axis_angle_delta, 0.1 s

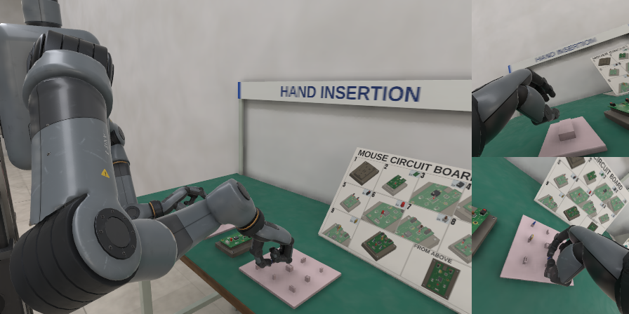R 430 -280 40, 5 1 -100, 97 -24 5, 0, tips 17 36 107, 25 55 109, 6 44 70, -13 41 62. L 425 48 76, 84 -24 -48, -53 -21 -82, 26, tips 17 -26 124, 25 -68 125, 6 -68 124, -13 -41 66. Base. Camera -1 -754 460, 55 80 -24, 82 -57 0

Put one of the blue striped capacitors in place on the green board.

right position: 0.2 3.5 0.3; rotation: -0.05 -0.31 -0.95 1.6; thumb: 0.1 0.2 -0.1; index: 0.0 -0.2 -0.1; middle: 0.0 0.0 0.1; ring: 0.0 0.0 0.0
left position: 0.0 0.0 0.0; thumb: 0.0 0.0 0.0; index: 0.0 0.0 0.0; middle: 0.0 0.0 0.0; ring: 0.0 0.0 0.0
base: 0.0 0.0 0.0
